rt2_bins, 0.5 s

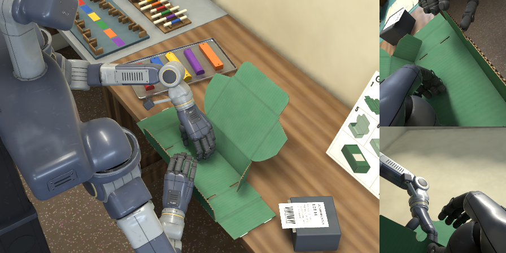R 332 -48 86, 68 68 -26, 18 18 97, 42, tips 18 20 124, 21 77 126, 4 77 125, -12 78 122, -28 79 110. L 431 39 17, 1 0 -100, -4 100 0, 57, tips 15 -10 125, 21 -80 125, 4 -83 125, -12 -85 122, -27 -87 109. Base. Camera -173 -942 1259, 37 61 -70, 84 -54 -3

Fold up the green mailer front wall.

0 155 128 125 117 140 126 157 126 125 128 128 128 128 128 128 128 128 128 128 128 128 128 128 128 128 128 128 128 100 128 128 128 128 128 128 128 128 128 128 128 128 128 128 128 128 128 128
